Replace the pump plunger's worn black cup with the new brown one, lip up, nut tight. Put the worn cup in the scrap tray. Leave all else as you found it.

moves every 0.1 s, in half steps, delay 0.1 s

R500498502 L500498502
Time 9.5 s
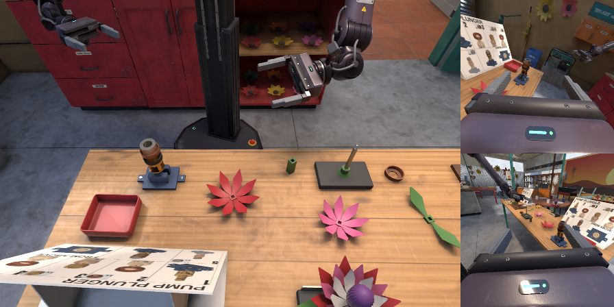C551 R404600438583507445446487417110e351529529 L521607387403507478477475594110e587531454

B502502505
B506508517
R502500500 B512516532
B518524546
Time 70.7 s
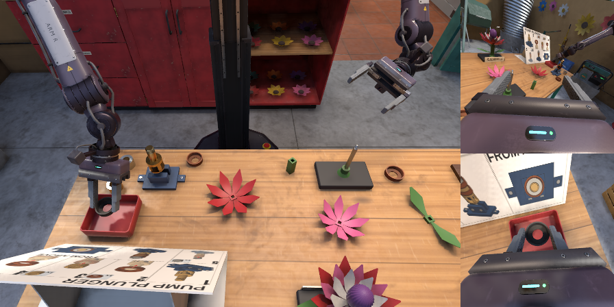C551 R416655328487578439402500522050e394542411 L590618388420507440441475576110e623542476

hold
hold
R500512500
R500526502
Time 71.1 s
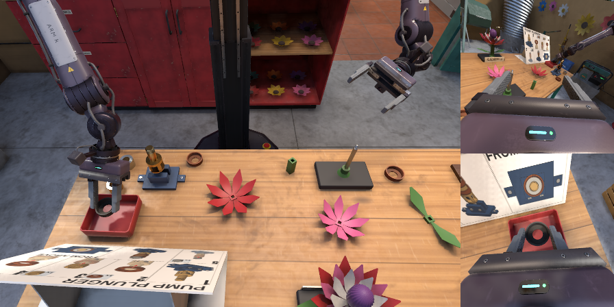C551 R416656328486578439402500522050e394543411 L590618389420507440441475576110e623542476

R502538502
R500544502498500500500e534528487
R500536502
R500524502
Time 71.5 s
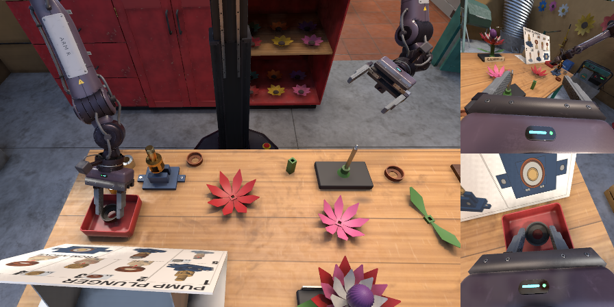C551 R416664328487578439402500522050e400548409 L590618388420507440441475576110e623542476

R499512504
hold
hold
hold
R500500502500500500514 L506508491505492495460
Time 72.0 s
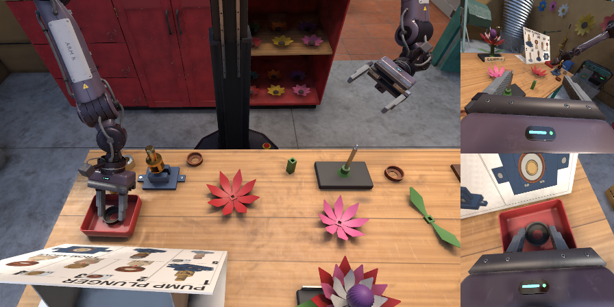C551 R416666328486578439402500522050e401549409 L590618389420507440441475576110e623542476

R500500502500500500511 L514520481510486490460
L520526476515482487460
R498500500 L525530471518476485500
R498498500 L525532471518474483500
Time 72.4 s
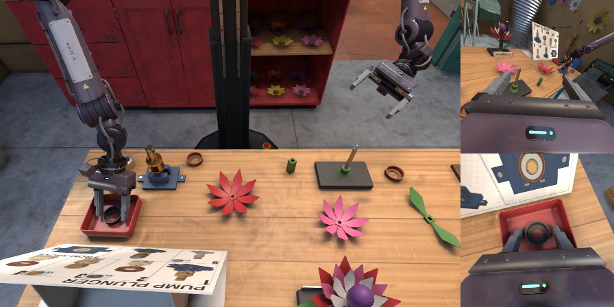C551 R416666328486578439402500522064e402549409 L593623384428519433431473567109e623542477

R498494502 L524530473518476483464
R498482502 L524528475518476483500
R498466502 L524530477518476483500
R498442502 L524528477518476483500
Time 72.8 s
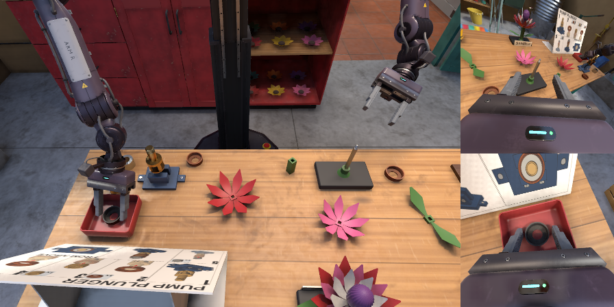C551 R416664328487578439402500522061e399547410 L599630377445536425416474548066e624541477

R493424505500504500500 L526528473518476485500
R469418512498510500500 L534538465516476485500
R446424523498516500500 L540546456516476483500
R430446530498518502500 L540546456518476483500
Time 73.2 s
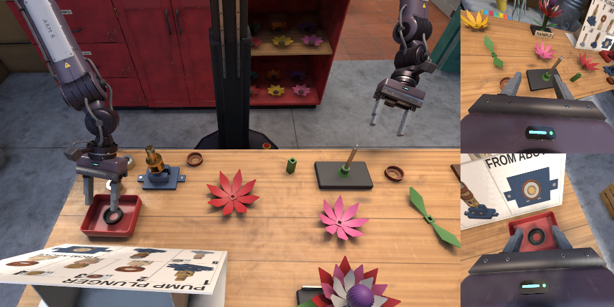C551 R412648330483578439404500527061e387536415 L606638370464551422407479529066e622545474

R426470531498516502500 L539542462520476484500
R443490524498510500500 L536540467520476484500
R466502515 L531540470518476483500
R484506509500502500500 L528546477518476483500
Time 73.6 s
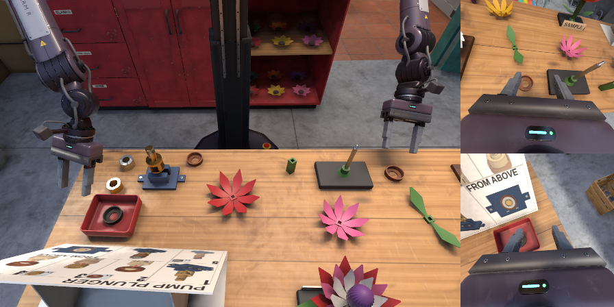C551 R399642335477577440407500536061e382532421 L615648361485566426401488509066e619552468

L524548485518476485500
L514540491513480487500
L506532499510486490500
L503516503
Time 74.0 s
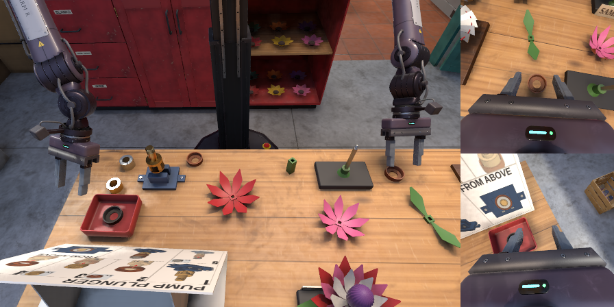C551 R397643335477577440407500537061e382532421 L619658357504574433400499492066e614559463

hold
R500498502
hold
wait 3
R502498502
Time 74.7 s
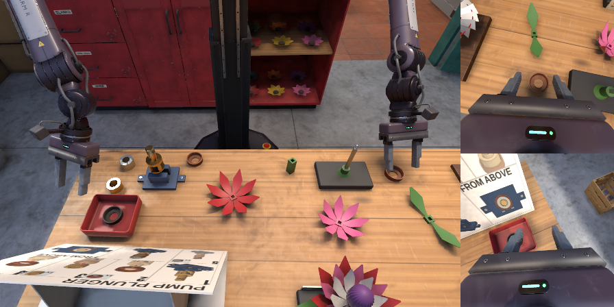C551 R397643335477577440407500537061e382532421 L619659357506575434400500491066e613559463

hold
L499498504
hold
hold
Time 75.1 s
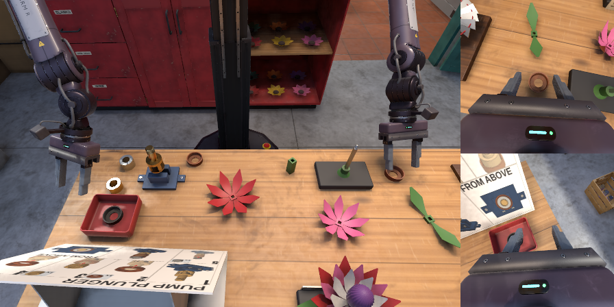C551 R398643336477577440407500537061e382532421 L619659358506575434400500491066e613559463

L494514501
L488530499
L492534500
L498528502
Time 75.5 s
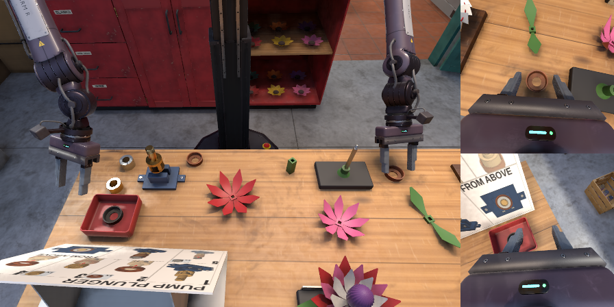C551 R397643336477577440407500537061e382532421 L618665357506575434400500491066e610562461

L499516504
hold
hold
L502498502500498500479
hold
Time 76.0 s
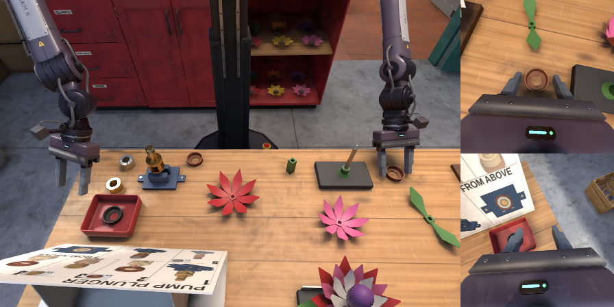C551 R398643336477577440407500537061e382532421 L618667358506575434400500491066e609564460

hold
hold
hold
hold
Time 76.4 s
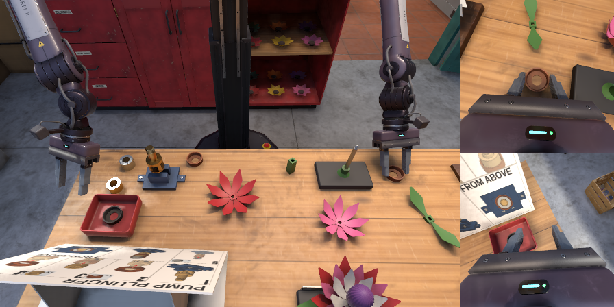C551 R398643336477577440407500537061e382532421 L618667358506575434401500490050e609564460

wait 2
L498478502
L496452501500502500500
L491426502500504500500e533464526
L483406502500506500500e541452529
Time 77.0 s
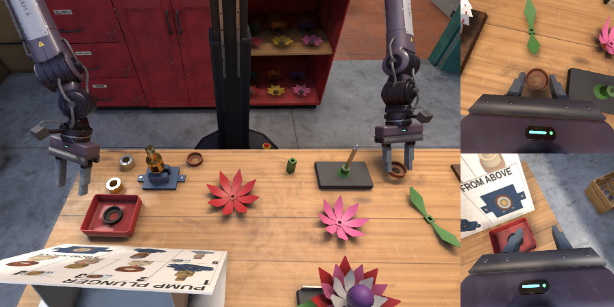C551 R398643335477577440407500537061e382532421 L617657357506575434400500491050e614559464

L469398501500508500500e542444524
L454400502500512500500e540442515
L440408501500516500500e531448507
L428418501500516500500
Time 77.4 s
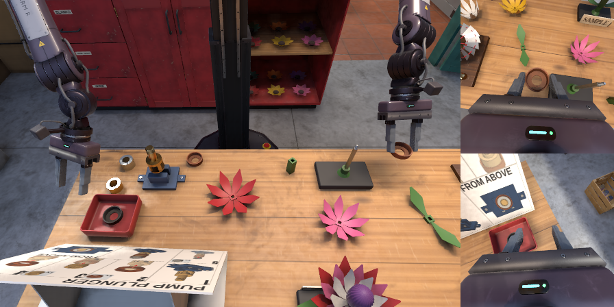C551 R398643336477577440407500537061e382532421 L607636358500575434400500500050e623546468

L418428502500516500500
L409436503500518500500
L403446503500518500500
L397454502500518502500
